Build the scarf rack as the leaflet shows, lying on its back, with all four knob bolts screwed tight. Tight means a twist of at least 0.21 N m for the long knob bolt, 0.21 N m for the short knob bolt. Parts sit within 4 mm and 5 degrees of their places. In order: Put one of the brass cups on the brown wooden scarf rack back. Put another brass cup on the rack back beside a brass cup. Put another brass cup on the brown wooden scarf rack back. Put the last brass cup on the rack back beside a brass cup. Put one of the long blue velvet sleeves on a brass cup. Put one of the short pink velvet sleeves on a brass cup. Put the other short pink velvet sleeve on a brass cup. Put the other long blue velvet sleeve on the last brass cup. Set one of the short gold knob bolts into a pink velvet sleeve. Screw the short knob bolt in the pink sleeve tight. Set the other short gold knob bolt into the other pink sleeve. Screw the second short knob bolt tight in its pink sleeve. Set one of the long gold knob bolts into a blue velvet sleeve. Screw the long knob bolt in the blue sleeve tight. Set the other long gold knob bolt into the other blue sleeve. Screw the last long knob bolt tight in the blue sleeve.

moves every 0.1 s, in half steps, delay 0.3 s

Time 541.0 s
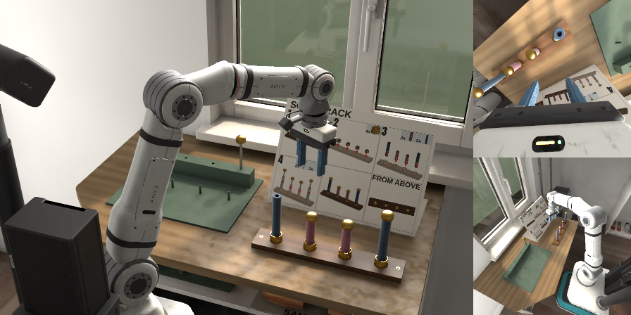C530 R540709591500600500433500574055e464636539

R429502562502478500500
R427502564502478500500
R424502566500478502500
R424502566500478502500
R429502564502480500500
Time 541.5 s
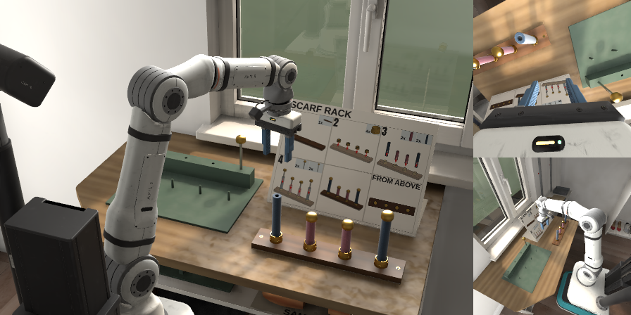C530 R518709610500600500418501557055e455634543

R435502565502480500500
R444506568500480502500
R468514576500486502500
R491520584
R505524581
